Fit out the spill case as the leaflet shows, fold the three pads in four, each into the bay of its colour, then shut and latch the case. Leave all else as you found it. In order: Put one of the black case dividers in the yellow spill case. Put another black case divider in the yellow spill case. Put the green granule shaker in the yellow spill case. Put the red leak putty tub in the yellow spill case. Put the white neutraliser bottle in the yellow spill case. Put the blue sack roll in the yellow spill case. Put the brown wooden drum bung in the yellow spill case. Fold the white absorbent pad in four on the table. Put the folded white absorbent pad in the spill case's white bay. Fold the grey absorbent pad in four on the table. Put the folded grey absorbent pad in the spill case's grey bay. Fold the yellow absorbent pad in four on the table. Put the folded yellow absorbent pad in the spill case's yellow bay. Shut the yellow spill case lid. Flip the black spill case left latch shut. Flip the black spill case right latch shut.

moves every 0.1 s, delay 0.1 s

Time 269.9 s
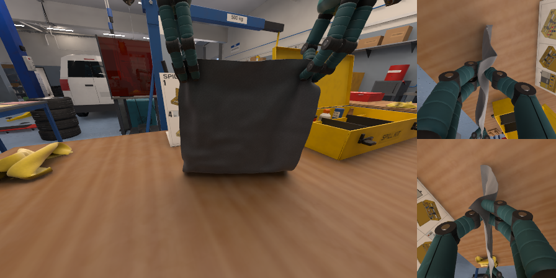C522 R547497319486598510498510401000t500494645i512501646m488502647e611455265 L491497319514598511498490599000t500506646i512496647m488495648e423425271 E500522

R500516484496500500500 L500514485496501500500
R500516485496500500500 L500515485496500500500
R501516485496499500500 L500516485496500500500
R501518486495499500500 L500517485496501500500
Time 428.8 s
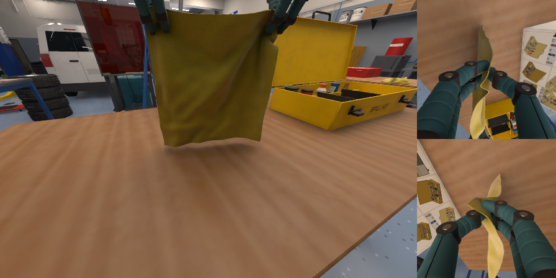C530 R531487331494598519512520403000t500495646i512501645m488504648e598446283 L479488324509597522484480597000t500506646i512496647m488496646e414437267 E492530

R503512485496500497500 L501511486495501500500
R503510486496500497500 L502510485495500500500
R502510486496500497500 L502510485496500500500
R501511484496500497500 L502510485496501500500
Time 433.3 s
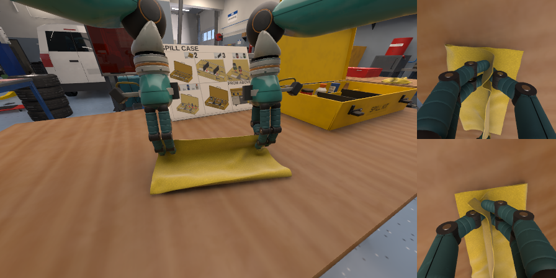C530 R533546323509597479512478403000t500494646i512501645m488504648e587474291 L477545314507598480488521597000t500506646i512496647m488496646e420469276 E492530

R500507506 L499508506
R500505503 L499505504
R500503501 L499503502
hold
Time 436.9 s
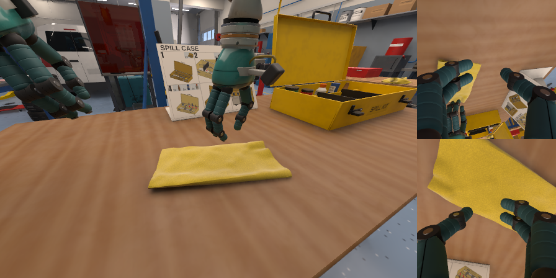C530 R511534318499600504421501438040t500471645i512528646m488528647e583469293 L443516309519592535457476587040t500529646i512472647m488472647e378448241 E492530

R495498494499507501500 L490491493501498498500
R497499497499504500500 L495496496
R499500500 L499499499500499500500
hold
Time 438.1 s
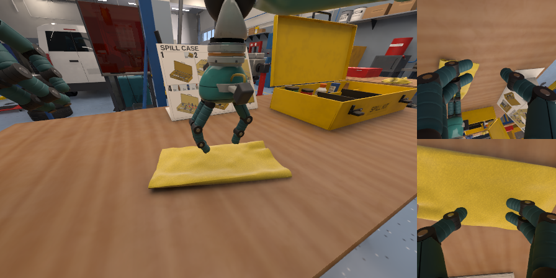C530 R506541315499600501404499471057t500462645i512536646m488537647e579474293 L439512307520591537454475585040t500529646i512472647m488472647e374447233 E492530

R497516499499514499500
R498514499500508500500
R501511500
R501509500
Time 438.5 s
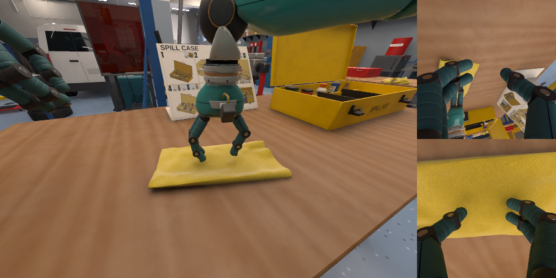C530 R505547315500600500401500488057t500462645i512537646m488537647e577477294 L439512307520591537454476585040t500529646i512472647m488472647e374447233 E492530

R501508500
R500507500
R500505501
hold
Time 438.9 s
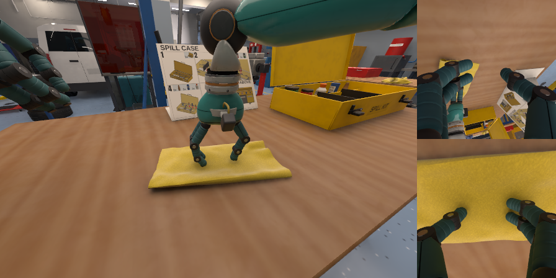C530 R505550315500600500401500487057t500462645i512536646m488536647e577479293 L439512307520591537454475585040t500529646i512472647m488472647e374447234 E492530

hold
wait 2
Rt500505500i500495500m500495500
hold
Rt500505500
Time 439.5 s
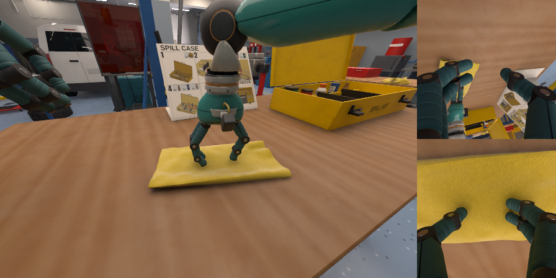C530 R505550315499600500401499487056t500463646i512536646m488536646e577479293 L439512307520591537454476585040t500529646i512472647m488472647e374447234 E492530

Rt500505500i500495500m500495500
Rt500505500m500495500
Rt500505500i500495500m500495500
Rt500505500i500496500m500495500
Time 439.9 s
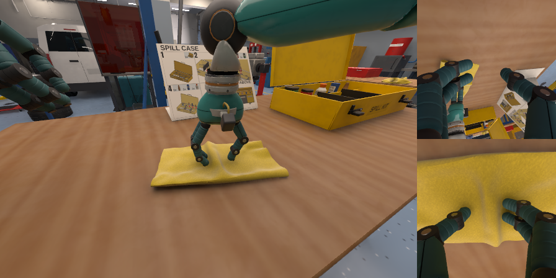C530 R505550315499600500401500487045t500469646i512531646m488530647e577479293 L439512307520591537454476585040t500529646i512472647m488472647e374447234 E492530

Rt500505500i500495500m500495500
Rt500505500m500495500
Rt500505500i500496500m500495500
Rt500505500i500496500m500495500
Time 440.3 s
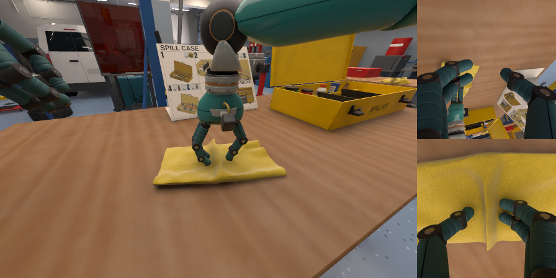C530 R506550315500600500401500487035t500474646i512526646m488525646e577479293 L439512307520591537454476585040t500529646i512472647m488472647e374447234 E492530

Rt500505500i500496500m500495500
Rt500505500i500496500m500495500
Rt500505500i500496500m500495500
Rt500505500i500496500m500495500
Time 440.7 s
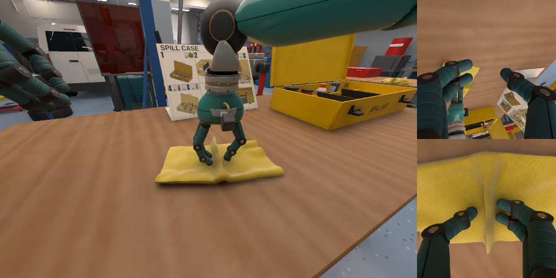C530 R506550315500600501401500487025t500479646i512522646m488520646e576479293 L439512307520591537454475585040t500529646i512472647m488472647e374447234 E492530

Rt500505500i500496500m500495500
R500503499t500505500i500496500m500495500
Rt500505500i500496500m500495500
Rt500505500i500496500m500495500
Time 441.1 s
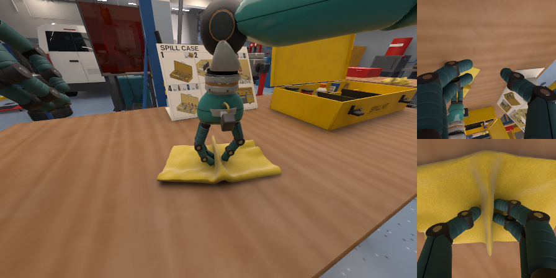C530 R506550315500600501401500487015t500484646i512518646m488515646e576479293 L439512307520591537454475585040t500529646i512472647m488472647e374447234 E492530

Rt500505500i500496500m500495500
Rt500505500i500496500m500495500
Rt500506500i500496500m500495500
Rt500501500i500495500m500495500
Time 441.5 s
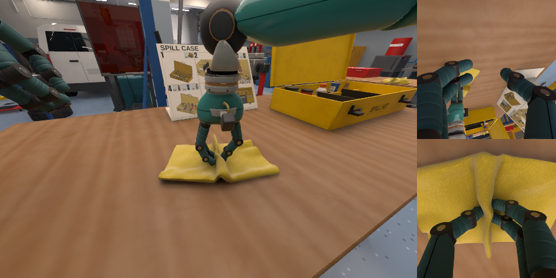C530 R505550315500600501401500487007t500488646i512515647m488510647e576479294 L439512307520591537454475585040t500529646i512472647m488472647e374447234 E492530

Rm500494500
Rt500500499i500494499m500493499
Ri500493499m500493499
Rm500498499
Ri500494499
Rt500504499i500497499m500496499
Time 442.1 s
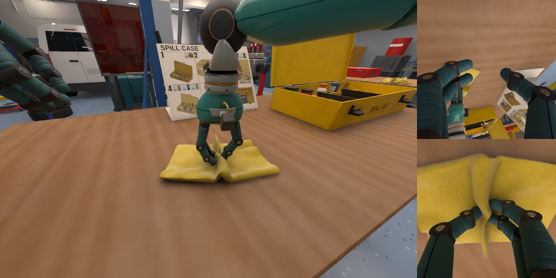C530 R505550315499600501401499487006t500486646i512512647m488506648e577479294 L439512307520591537454476585040t500529646i512472647m488472647e374447234 E492530

Rt500507497i500495498m500493498
Rt500510496i500493497m500491497
hold
hold
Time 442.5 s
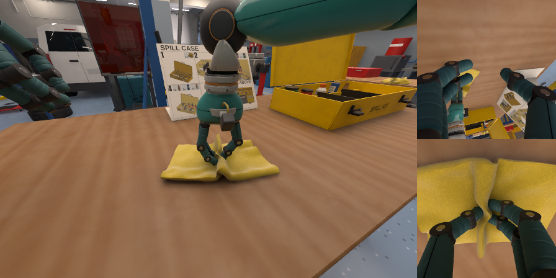C530 R505550315499600501401499487002t500488645i512509646m488505647e576479294 L439512307520591537454475585040t500529646i512472647m488472647e374447234 E492530

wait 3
Rt500510496i500495498m500491496
Rm500490496
Ri500495498
hold
Rt500510496
hold
R502500500
R501496500i500495498
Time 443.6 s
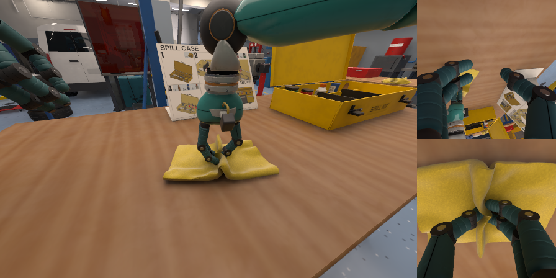C530 R505550315499600501401499487000t500489645i512507645m488505647e577479294 L439512307520591537454475585040t500529646i512472647m488472647e374447234 E492530

R500491500
R500487500m500489495
R500488501t500510496
R500489501
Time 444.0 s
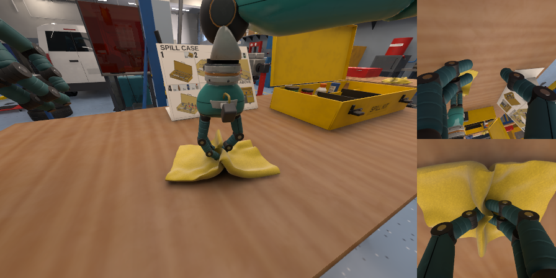C530 R506546315500600500401500487000t500490645i512506645m488505648e577477294 L439512307520591537454475585040t500529646i512472647m488472647e374447233 E492530

R500488500
R500487499i500495498
R500483500
R500479500
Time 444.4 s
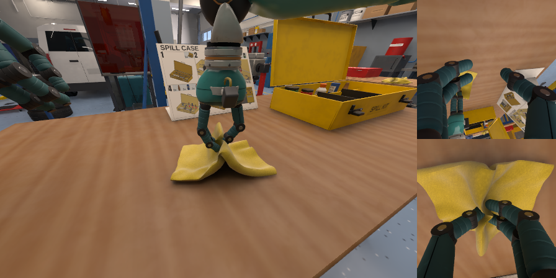C530 R506540315500600500401500487000t500490645i512506645m488505648e577474294 L439512307520591537454475585040t500529646i512472647m488472647e374447233 E492530

R499476500
R500475500
R500474501e500483500
R499474500
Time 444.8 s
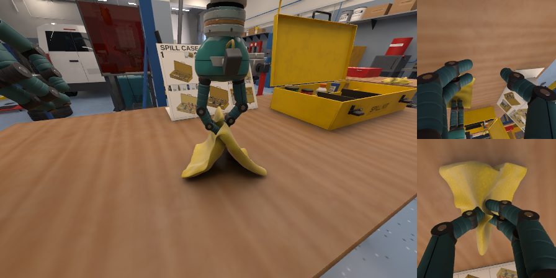C530 R506529315500600500401500487000t500490645i512506645m488505648e578469294 L439512307520591537454475585040t500529646i512472647m488472647e374447233 E492530

R498474499
R499475499
R501476500
R501478500
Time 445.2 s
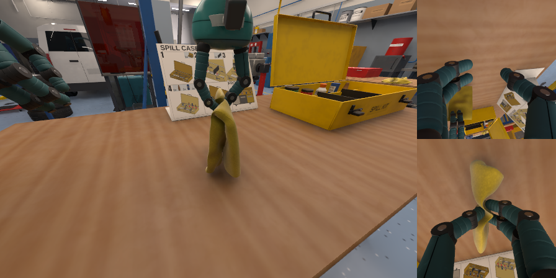C530 R505518315500600500401500487000t500490645i512506645m488505648e577462294 L439512307520591537454475585040t500529646i512472647m488472647e374447233 E492530

R501484501
R500490501
R500495500
hold
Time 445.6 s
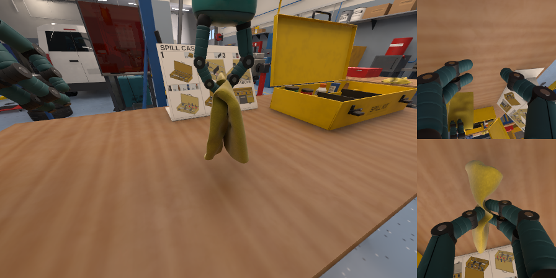C530 R505511315500600500401500487000t500490645i512506645m488505648e577459293 L439512307520591537454475585040t500529646i512472647m488472647e374447233 E492530

hold
hold
hold
hold
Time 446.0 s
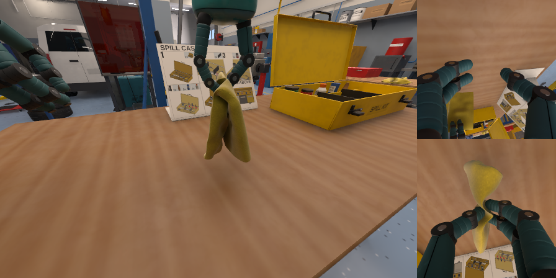C530 R505511315500600500401500487000t500490645i512506645m488505648e577459293 L439512307520591537454475585040t500529646i512472647m488472647e374447233 E492530

hold
hold
hold
hold
